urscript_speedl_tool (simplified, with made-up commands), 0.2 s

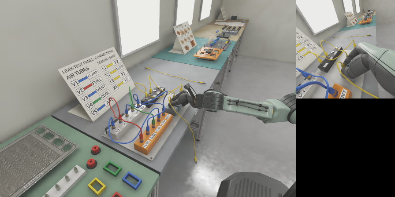R 117 485 706, -71 63 31, 40 0 92, 0, tips 18 41 148, 22 66 150, 8 54 76, -13 52 68. Base. Camera 1410, -1 55 84, 100 2 0

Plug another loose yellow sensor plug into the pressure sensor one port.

speedl(in_tool([0.000, 0.000, 0.000, 0.00, 0.00, 0.00]), a=5)
rq_move(255)
set_thumb([0.000, 0.000, 0.000])
set_index([0.000, 0.000, 0.000])
set_middle([0.000, 0.000, 0.000])
set_ring([0.000, 0.000, 0.000])
set_base([0.000, 0.000, 0.00])
